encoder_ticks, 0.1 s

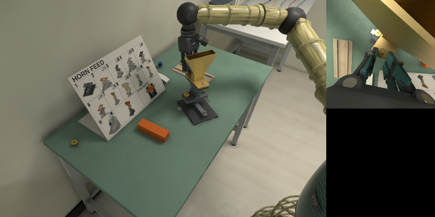R joints 137 75 54 103 -68 -101 -117, 615 -525 187, -14 10 -99, 59 81 0, 24. Torso joints 459. Base. Camera 597 354 781, 11 -70 -70, -99 -17 1
3604,2897,2657,3215,1270,897,712,24,459,0,0,2048

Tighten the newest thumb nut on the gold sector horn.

3606,2901,2656,3213,1274,903,733,13,459,0,0,2048
